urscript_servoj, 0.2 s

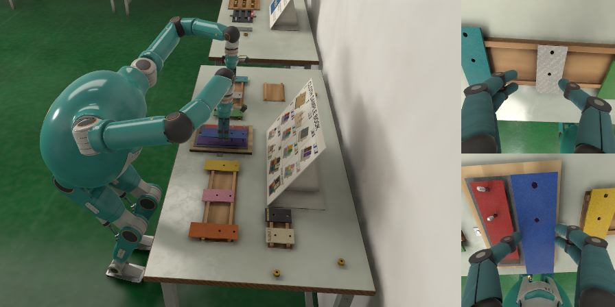R joints 135 39 -78 87 107 -93 162, 491 33 922, 0 0 -100, 12 -99 0, 51, tips 0 -35 145, 12 33 146, -12 33 146. L joints 109 109 -67 108 -72 95 -56, 439 430 915, 0 0 -100, 13 -99 0, 66, tips 0 42 145, 12 -41 147, -12 -41 147. Torso joints 329. Base. Camera 733 -1143 1813, -14 76 -64, 98 19 1
servoj([2.3576, 0.6720, -1.3629, 1.5256, 1.8661, -1.6273, 2.8262]) # right
rq_move(152) # right
set_thumb([0.000, -0.035, 0.145]) # right
set_index([0.012, 0.033, 0.146]) # right
set_middle([-0.012, 0.033, 0.146]) # right
servoj([1.8951, 1.9101, -1.1643, 1.8901, -1.2634, 1.6552, -0.9704]) # left
rq_move(122) # left
set_thumb([0.000, 0.042, 0.145]) # left
set_index([0.012, -0.041, 0.147]) # left
set_middle([-0.012, -0.041, 0.147]) # left
set_torso([0.329])
set_base([0.000, 0.000, 0.0000])

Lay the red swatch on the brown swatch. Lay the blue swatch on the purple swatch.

servoj([2.3516, 0.6506, -1.3660, 1.5157, 1.8559, -1.6161, 2.8347]) # right
rq_move(181) # right
set_thumb([0.000, -0.023, 0.143]) # right
set_index([0.012, 0.024, 0.144]) # right
set_middle([-0.012, 0.025, 0.145]) # right
servoj([1.8476, 1.9732, -1.1800, 1.8076, -1.2651, 1.6308, -1.1238]) # left
set_thumb([0.000, 0.041, 0.146]) # left
